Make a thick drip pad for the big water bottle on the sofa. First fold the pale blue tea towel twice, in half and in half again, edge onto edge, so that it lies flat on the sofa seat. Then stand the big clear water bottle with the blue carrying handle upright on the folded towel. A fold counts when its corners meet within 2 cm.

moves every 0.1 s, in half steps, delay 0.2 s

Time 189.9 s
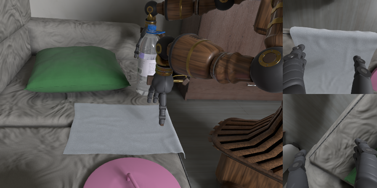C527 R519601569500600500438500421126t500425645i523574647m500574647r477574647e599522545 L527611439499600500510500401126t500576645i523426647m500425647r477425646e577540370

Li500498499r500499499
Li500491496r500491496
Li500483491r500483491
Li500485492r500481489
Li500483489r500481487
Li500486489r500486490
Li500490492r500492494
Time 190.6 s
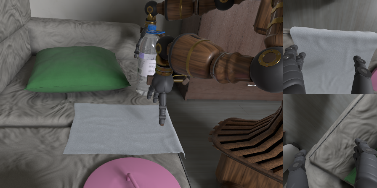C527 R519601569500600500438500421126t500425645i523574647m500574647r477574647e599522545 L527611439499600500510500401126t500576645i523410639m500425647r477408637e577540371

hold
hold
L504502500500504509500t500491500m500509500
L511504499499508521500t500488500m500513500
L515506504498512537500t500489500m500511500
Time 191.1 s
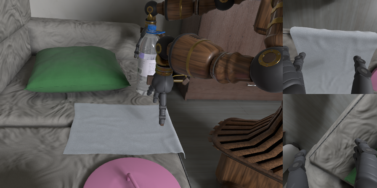C527 R519601569500600500438500421126t500425645i523574647m500574647r477574647e599522545 L527611439499600500510500401126t500576645i523398629m500426647r477397629e577540371

L515504508498516550500t500491499m500511499
L512498510499514556500t500492500m500511500
L503494512499512561500t500493500m500511500
L500490509497510562500t500493500m500512500
L501486506493510559500t500493500m500512500
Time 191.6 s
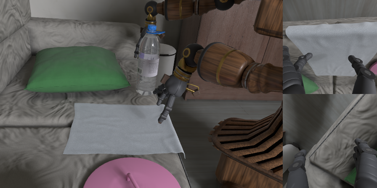C527 R519601569500600500438500421126t500425645i523574647m500574647r477574647e599522545 L529612441459591501498500400096t500560645i523398629m500446647r477397629e597545370

L507484505487512555500t500493500m500511500
L514484506483514551500t500492500m500505500
L521484507478520546500t500491500m500504500
L529484510473524540500t500491500
L535486512468526535500t500491500
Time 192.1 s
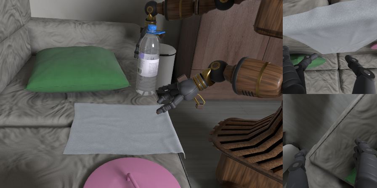C527 R519601569500600500438500421126t500425645i523574647m500574647r477574647e598522545 L530607443420560500489486402072t500550645i523398629m500460647r477397629e633550384

L538486515464528531500t500497500i500501501m500510499r500501501
L540490518460530526500t500501500i500499500m500501500r500501500
L543496519454534525500t500497499m500503499
L544502521451538524500m500496500r500499499
L544512521451538522500r500498498
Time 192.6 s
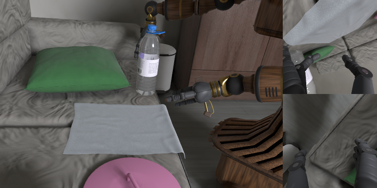C527 R519601569500600500438500421126t500425645i523574647m500574647r477574647e599522545 L539603447407536508473449418060t500543645i523397629m500466646r477399631e653545395

L540522523448538521500t500498500
L536536527446538522500r500496496
L529552532445540525500r500497498
L521566539446536526500
L508576543452530526500r500496497
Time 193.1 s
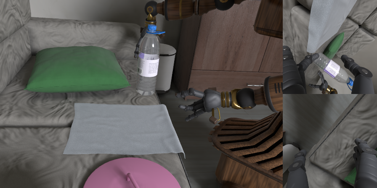C527 R519601569500600500438500421126t500425645i523574647m500574647r477574647e599522545 L550610454407526527466413465059t500540645i523398630m500463646r477401632e659541398

L498570541465522519500
L493550530477514511500r500499499
L494530516487508506500
L498512505
L498502501r500498498
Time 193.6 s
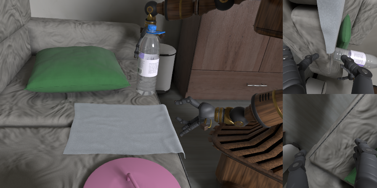C527 R519601569500600500438500421126t500425645i523574647m500574647r477574647e599522545 L551627464410520539480402504059t500540645i523398630m500463646r477399630e650552405

hold
hold
L495498503
L487498504
L475500508
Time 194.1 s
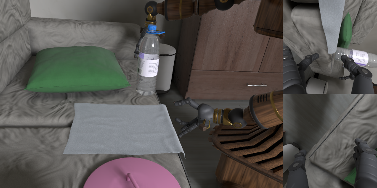C527 R519601569500600500438500421126t500425645i523574647m500574647r477574647e599522545 L551628465410520539480402505059t500540645i523398630m500463646r477399631e649553405

L468500511
L464498513
L466498512
L470498512
L478498509
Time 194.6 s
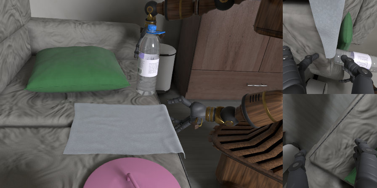C527 R519601569500600500438500421126t500425645i523574647m500574647r477574647e599522545 L543628467410520539480402505059t500540645i523398630m500463646r477399631e644556406

L485498505
L490498503
Lm500499501
hold
Lm500498502
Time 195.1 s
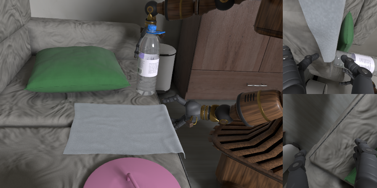C527 R519601569500600500438500421126t500425645i523574647m500574647r477574647e599522545 L540628469411521539479402505059t500540645i523398630m500463645r477399631e641557406

hold
L493498504t500496500i500499499m500503501r500498498
L495496504t500488500m500511501
L501494506t500488500m500512501
L500490504t500488500
L499490503t500489500m500513500
L501488502t500495500m500513499
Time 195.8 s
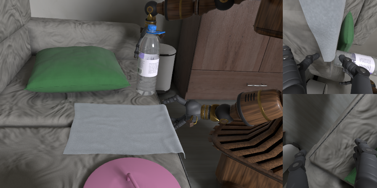C527 R519601569500600500438500421126t500425645i523574647m500574647r477574647e598522545 L540627469411522539479402505048t500532645i523399631m500466647r477400631e642557407

L501488502t500495500m500507499
L503488501m500507499
L503488501t500496499m500506498r500498498
L504490500t500491497i500501501m500515495r500501500
L504490500t500485494i500504503m500522491r500503503
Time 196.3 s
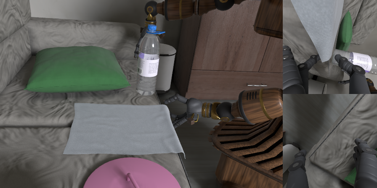C527 R519601569500600500438500421126t500425645i523574647m500574647r477574647e599522545 L541625470410521539479402505027t500522645i523399631m500477647r477400631e644556407

L504492500t500501501i500498498m500498502r500496496
L502494499
L500494500t500508503
hold
hold
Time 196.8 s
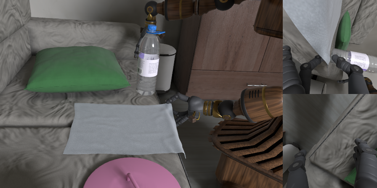C527 R519601569500600500438500421126t500425645i523574647m500574647r477574647e599522545 L542623470410521539480402505012t500516644i523399631m500486645r477400631e645555406

hold
hold
hold
hold
hold
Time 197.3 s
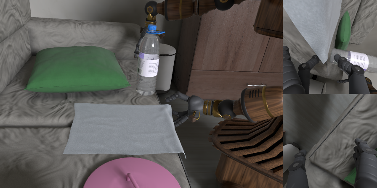C527 R519601569500600500438500421126t500425645i523574647m500574647r477574647e599522545 L541622470410520539480402505021t500520645i523398629m500481647r477397629e645555406

L502500499t500495500m500506500
L503500496
Lm500506500
Lt500495500m500506500
Lt500495500m500506500
Lt500495500m500506499
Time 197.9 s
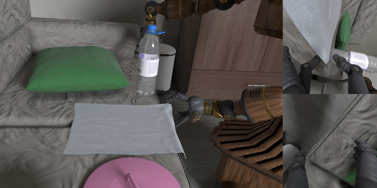C527 R519601569500600500438500421126t500425645i523574647m500574647r477574647e599522545 L542622469410520539480402505012t500516645i523398629m500486647r477397629e646555406

Lt500495500m500506499
Lt500495500m500506500
Lt500495500
Lt500494499m500507499
Lt500497499m500504498
Lt500487494i500503502m500520490r500502502
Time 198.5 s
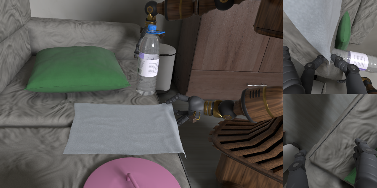C527 R519601569500600500438500421126t500425645i523574647m500574647r477574647e599522545 L542622469410520539480402505000t500511646i523398629m500493648r477397629e645555406

Lt500477487i500506505m500534478r500504504
Lt500470482i500506505m500543468r500506505
Li500506505r500506505
Lt500471482i500506505r500506505
Li500507505r500506505
Li500507504r500507505
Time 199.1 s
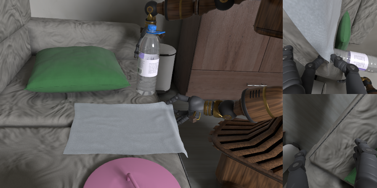C527 R519601569500600500438500421126t500425645i523574647m500574647r477574647e599522545 L542622469410520539480402505000t500509645i523405635m500494648r477403634e645555406

Li500507504r500507505
Li500507504r500504503
Li500507504r500504502
Li500506503r500501500
Li500504502
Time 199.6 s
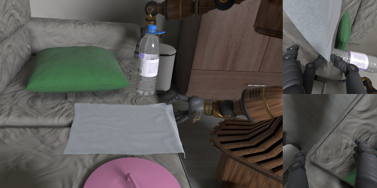C527 R519601569500600500438500421126t500425645i523574647m500574647r477574647e599522545 L542622469410520539480402505000t500509645i523415642m500494648r477411640e646555406

Li500503501r500504502
Li500503501r500506503
hold
Lr500504502
Lr500504502
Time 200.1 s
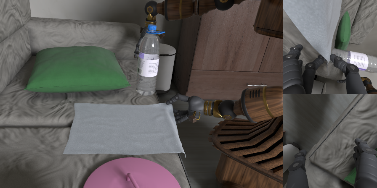C527 R519601569500600500438500421126t500425645i523574647m500574647r477574647e599522545 L542622469410520539480402505000t500509645i523422645m500494648r477417643e645555406

L500496500504500498500
L499488498512498497500r500503501
L502476495525492492500
L502462490540488487500
L502450481554484483500
L504444471564480480500
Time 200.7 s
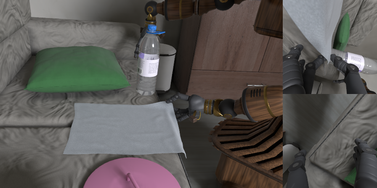C527 R519601569500600500438500421126t500425645i523574647m500574647r477574647e599522545 L542620469410519539477403494000t500509645i523422645m500494648r477423645e647554405

L506444462569476482500m500541469
L508448452569474482500
L509454445569474482500
L510460437570472484500
L509468431569470486500t500473484
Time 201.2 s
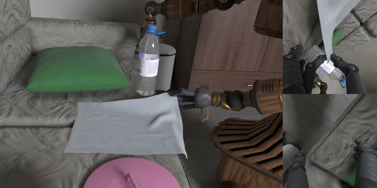C527 R519601569500600500438500421126t500425645i523574647m500574647r477574647e599522545 L543605460406515531468429437000t500509645i523423645m500494648r477423645e653547399

L510476429569470486500
L511486426569468486500m500543468
L511494423568468489500
L511504423569468491500
L511510426568466493500
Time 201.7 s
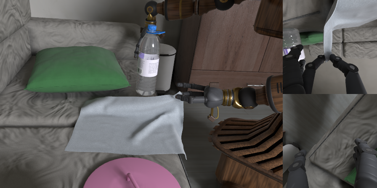C527 R519601569500600500438500421126t500425645i523574647m500574647r477574647e599522545 L546597440402513513485490402000t500506644i523423645m500494648r477423645e657538390

L510520429568466493500
L510528433569466495500
L508534438570466497500
L507540445568466498500
L507546454569466500500
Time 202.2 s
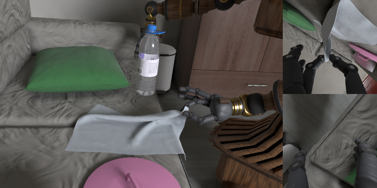C527 R519601569500600500438500421126t500425645i523574647m500574647r477574647e599522545 L548602420402518493516553417000t500506644i523423645m500493648r477423645e655534382

L505550464568466502500
L503550474563468502500
L503548483557472503500
L502538490544478503500
L500526496530484501500
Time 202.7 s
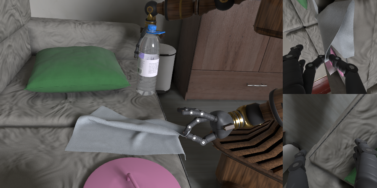C527 R519601569500600500438500421126t500425645i523574647m500574647r477574647e599522545 L550615408406527478533590473000t500505643i523423645m500493648r477423645e651538382

L500514500516490501500
hold
hold
hold
hold
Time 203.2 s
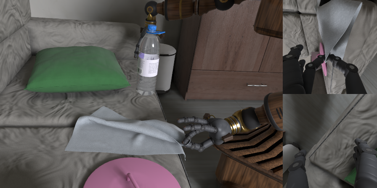C527 R519601569500600500438500421126t500425645i523574647m500574647r477574647e599522545 L550621406409531473532595500000t500505643i523423645m500493649r477423645e649541385

Lt500478486i500499499m500541469r500498499
Lt500489493i500490495m500527482r500490495
Lt500504499i500483491m500504494r500486492
Lt500512502i500480488m500492498r500482489
Lt500513502i500485489m500492498r500486491
Lt500512502i500491492m500491500r500490492
Lt500505501m500496500r500494495
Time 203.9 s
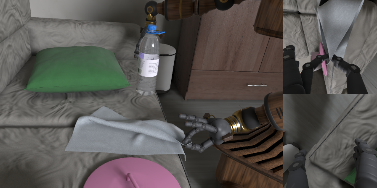C527 R519601569500600500438500421126t500425645i523574647m500574647r477574647e599522545 L550621406409531473533595500004t500511644i523404635m500489646r477406636e649541385

Lt500501500i500498498
Lt500499500r500496496
hold
Li500498498
Lr500496496
Lr500496496
L502500499t500506500m500494500
